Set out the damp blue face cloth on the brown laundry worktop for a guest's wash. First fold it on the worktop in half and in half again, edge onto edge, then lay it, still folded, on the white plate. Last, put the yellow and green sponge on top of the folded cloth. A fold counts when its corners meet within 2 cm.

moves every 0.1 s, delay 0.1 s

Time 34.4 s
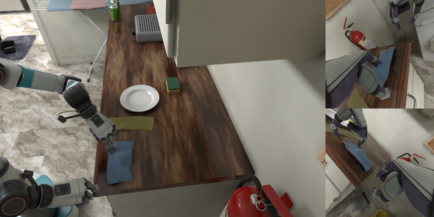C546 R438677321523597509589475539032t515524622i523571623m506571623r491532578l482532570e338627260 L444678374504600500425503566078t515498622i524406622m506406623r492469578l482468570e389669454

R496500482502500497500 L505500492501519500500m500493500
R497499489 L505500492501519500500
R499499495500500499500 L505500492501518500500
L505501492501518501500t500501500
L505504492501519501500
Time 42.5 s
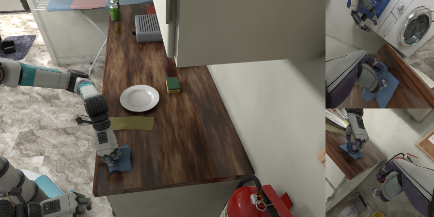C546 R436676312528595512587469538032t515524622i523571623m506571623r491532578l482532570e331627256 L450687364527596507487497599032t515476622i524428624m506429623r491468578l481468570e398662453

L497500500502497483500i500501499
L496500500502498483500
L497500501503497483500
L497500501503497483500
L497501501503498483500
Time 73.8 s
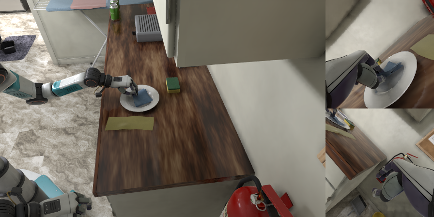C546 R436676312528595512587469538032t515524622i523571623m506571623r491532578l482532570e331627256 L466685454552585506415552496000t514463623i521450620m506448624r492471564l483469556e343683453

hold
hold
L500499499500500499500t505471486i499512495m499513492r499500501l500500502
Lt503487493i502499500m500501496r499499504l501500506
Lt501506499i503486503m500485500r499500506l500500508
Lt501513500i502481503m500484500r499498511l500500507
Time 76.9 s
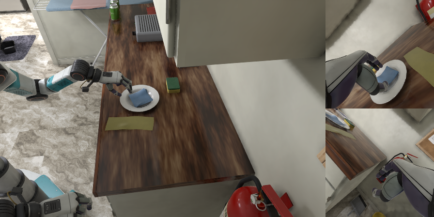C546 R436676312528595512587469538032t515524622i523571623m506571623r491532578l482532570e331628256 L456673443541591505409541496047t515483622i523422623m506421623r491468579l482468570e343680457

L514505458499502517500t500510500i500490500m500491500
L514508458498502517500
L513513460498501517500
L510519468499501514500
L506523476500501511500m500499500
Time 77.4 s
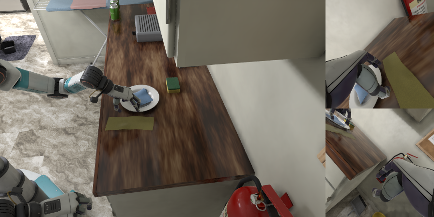C546 R436676312528595512587469538032t515524622i523571623m506571623r491532578l482532570e331628256 L463679420510599502401510498069t515494622i524410623m506411623r491468579l482468570e371676456

R499499500 L503521484499500508500
L502515492499500505500
L501508497
hold
L499499500
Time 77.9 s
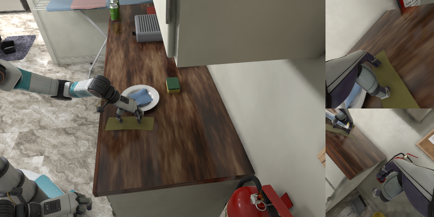C546 R436676312528595512587469538032t515524622i523571623m506571623r491532578l482532570e331627256 L464688414499600502400499498070t515494622i524410623m506410623r491468579l482468570e378676453

L499499500
hold
hold
R500500500
R501500501 L500499502
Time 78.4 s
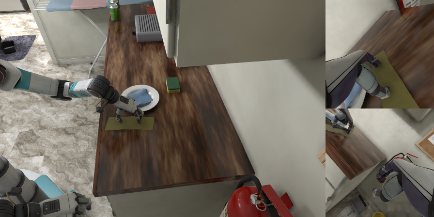C546 R436676312528595512587469538032t515524622i523571623m506571623r491532578l482532570e331627256 L464688414499600502400499498070t515494622i524410623m506410623r491468579l482468570e378676453

L499499502
hold
hold
R499500499
L500502500
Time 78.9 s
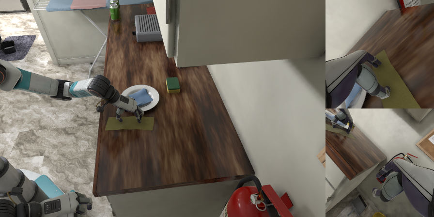C546 R436676312528595512587469538032t515524622i523571623m506571623r491532578l482532570e331627256 L464688414499600502400499498070t515494622i524410623m506410623r491468579l482468570e377676453

L500504500
L499504500
L499504500
L500504500
L500504500
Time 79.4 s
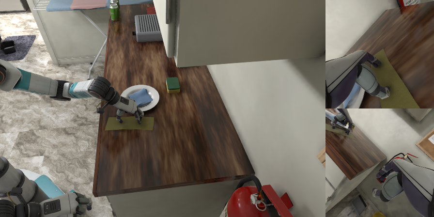C546 R436676312528595512587469538032t515524622i523571623m506571623r491532578l482532570e331627256 L464690414499600502400499498070t515495622i524410623m506410623r491468579l482468570e376677453

L500506500
hold
L500505498500502501500
L500505496500504501500
L501505492500507500500t501500500
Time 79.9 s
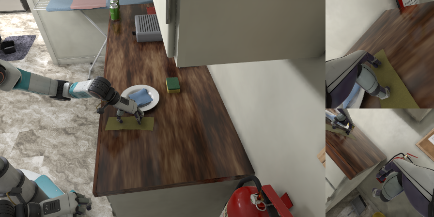C546 R436676312528595512587469538032t515524622i523571623m506571623r491532578l482532570e331628256 L464690413499600502400499501070t514495622i523410623m506410623r491468579l482468570e377677453

L501504488500510501500
L502505485500512501500
L503505483500514501500t503500500
L503505482499516501500m501499501
L503505481499516501500i501500500
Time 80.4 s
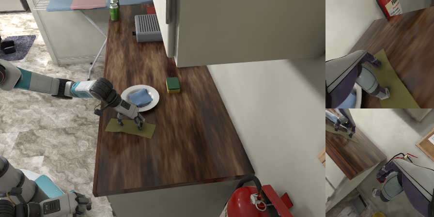C546 R436676312529595512587469538032t515524622i523571623m506571623r491532578l482532570e331628256 L465690407500600503402499521071t514495622i523410623m506410623r491468579l482468570e379675453

L503505481500515501500
L503505482500515501500t502499501m501498501
L503505483499516502500
L503506484499516502500m502498500
L503506485500516501500
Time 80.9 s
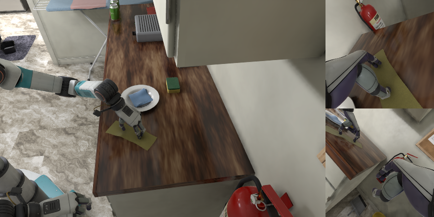C546 R436676312529595512587469538032t515524622i523571623m506571623r491532578l482532570e331628256 L467690397501600502413499548071t516496622i524410623m506411623r491468579l482468570e385672454

L504506486500516501500t501497500
L505506486500515501500t501496500
L504506487500515501500i499500500m500498501
L504506488500516501500t500496500m500497501
L505505488500516502500t500496500
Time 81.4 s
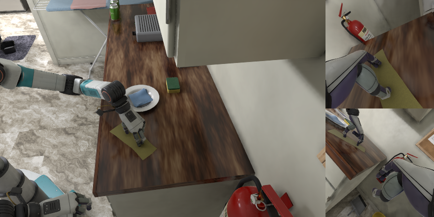C546 R436676312529595512587469538032t515524622i523571623m506571623r491532578l482532570e331628256 L470690390501600503430499571071t516496622i524410623m507411623r491468579l482468570e391668453

L504505488500516502500t500496500
L505506488500515501500t500499500m501495500
R501500499 L505505487500515501500t499501500
L505505487500515501500
L505505490500513501500m500496501
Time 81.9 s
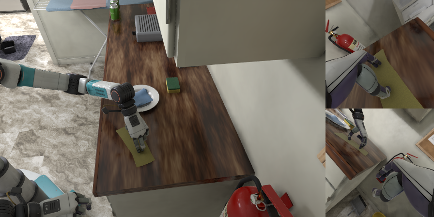C546 R436676312529595512587469538032t515524622i523571623m506571623r491532578l482532570e331628256 L473690384502600502453499588071t516495622i523410623m507409623r491468579l482468570e398664450

R500500500 L503505493500510501500
L501505495500507501500
L500506497501505501500t499499500m500497500
hold
Lm500497500
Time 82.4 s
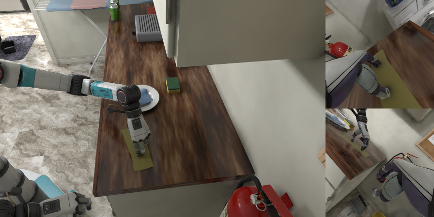C546 R436676312529595512587469538032t515524622i523571623m506571623r491532578l482532570e331628256 L474690381502600502466499594071t515495622i523410623m506410623r491468579l482468570e403663446

hold
hold
L500491500t499502500i501497500m500494501
L501481502t499506500i501493498m500489500
R500499500 L505471512500496500500t500510500i500491498m500491500
L509468524500490499500m500496500
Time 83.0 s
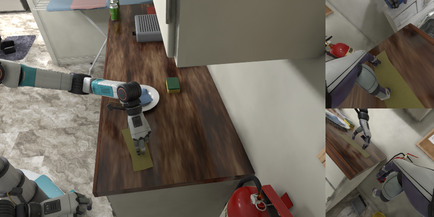C546 R436676312528595512587469538032t515524622i523571623m506571623r491532578l482532570e331628256 L475684381501600502466498594081t514499622i524405622m506401623r491468579l482468570e405661446

L513477534499486499500t501504500i500497499
L516489541499483500500m500501500
L518495545500482500500
L518496545500482499500
L518497545500482499500
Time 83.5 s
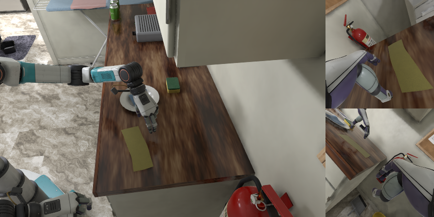C546 R436676312528595512587469538032t515524622i523571623m506571623r491532578l482532570e331627256 L484676403502600501439500580090t515505622i524400620m506400623r491468579l482468570e402656455

L518496545500482499500
L518496545500482499500
L517496544501482499500
L517496544501482499500
L518496544500482499500
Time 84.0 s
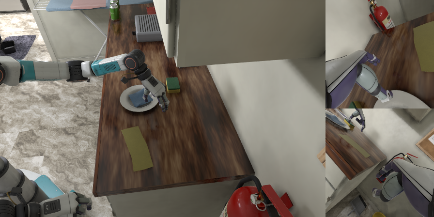C546 R436676312528595512587469538032t515524622i523571623m506571623r491532578l482532570e331627256 L494674428503600501416501554090t515505622i524400620m506400623r491468579l482468570e399653460

L518496544500482499500
L518496544500482499500
L518496545500481499500
L518496545501481499500
L518496544501482499500
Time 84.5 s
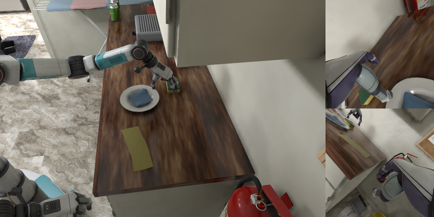C546 R436676312528595512587469538032t515524622i523571623m506571623r491532578l482532570e331627256 L504672453503600501402503521090t515505622i524400620m506400623r491468579l482468570e401649461

L518497543500483498500
L518503540500485498500
L518509535501488499500
L514512524501493500500
L509511514
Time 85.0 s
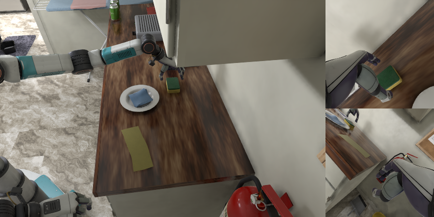C546 R436676312528595512587469538032t515524622i523571623m506571623r491532578l482532570e331627256 L515674475504600502400504493090t515505622i524400620m506400623r491468579l482468570e410639458

L504507505
L501502501
hold
hold
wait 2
L500500499
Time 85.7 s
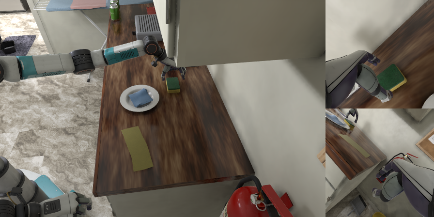C546 R436676312528595512587469538032t515524622i523571623m506571623r491532578l482532570e331627256 L516676477504600503400504493090t515505622i524400620m506400623r491468579l482468570e411638457

L500500498
L500499498
R499499501
L500499500
L500500501
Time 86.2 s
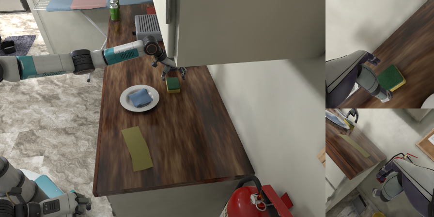C546 R436676312528595512587469538032t515524622i523571623m506571623r491532578l482532570e331627256 L516676476504600503400504493090t515505622i524400620m506400623r491468579l482468570e411638457

L499502501t500498500i500498500m500502500
L499507502t500496500i500501500m500504500
L499513501500499501500
L499518501
L499519501500499501500
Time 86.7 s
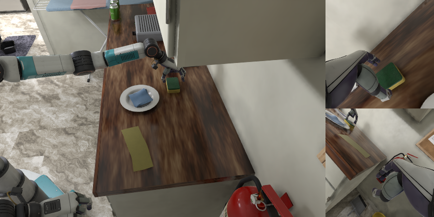C546 R436676312528595512587469538032t515524622i523571623m506571623r491532578l482532570e331627256 L516681477503600503400503492085t515502622i524401620m506403623r491468579l482468570e411639456

L499514501i500503501
L499509501500500501500
hold
hold
hold
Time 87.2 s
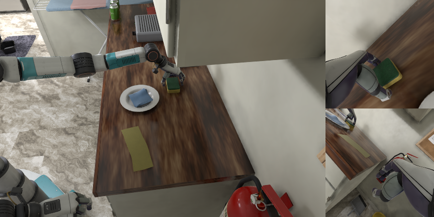C546 R436676312528595512587469538032t515524622i523571623m506571623r491532578l482532570e331627256 L515687477502600503400502491083t515501622i524404621m506404623r491468579l482468570e412641454

hold
hold
L499499501
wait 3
Lt500498500i500512502m500502500
Lt500494500i500513502m500505500
Lt500491500m500508500
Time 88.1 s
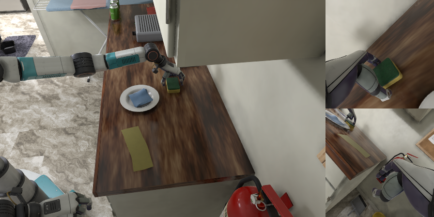C546 R436676312528595512587469538032t515524622i523571623m506571623r491532578l482532570e331627256 L515686477502600503400502491080t515501622i524407622m506404623r491468579l482468570e412641455

Lt500489500m500510500
Lt500498500m500501500r500501499
Lt501485499i499509500m500506499r500501497l500500498
Lt502470495i499518499m500514498r500501496l501501496
Lt503461490i498523497m500521496r500501496
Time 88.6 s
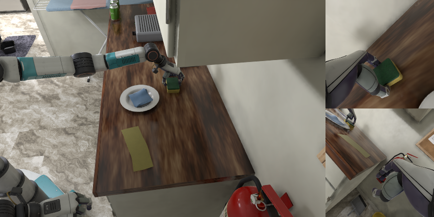C546 R436676312528595512587469538032t515524622i523571623m506571623r491532578l482532570e331627256 L515686477502600503400502491055t515487622i524419623m506415623r492469577l482468569e412641454

Lt502469490i498520496r500501496l502501496
Lt502482494i499515497r500501496l502500496
Lt501495499i500508499m500505500r500501496l501500496
Lt500501500i500505499m500501500r500501496l501501496
Lt500499500i500506500m500502500r500501496l500501496
